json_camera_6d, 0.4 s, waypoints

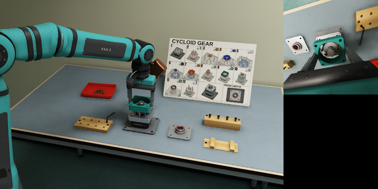R -2 31 1229, 0 87 49, -97 -12 23, 84. Camera 749, -1 -87 -49
{"arm": {"position": [-0.002, 0.031, 1.229], "rotation": [-0.260, 0.474, -0.841, -0.966, -0.124, 0.229], "gripper": 0.084}}

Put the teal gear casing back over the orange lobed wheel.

{"arm": {"position": [-0.001, 0.039, 1.232], "rotation": [-0.260, 0.474, -0.841, -0.966, -0.124, 0.229], "gripper": 0.066}}
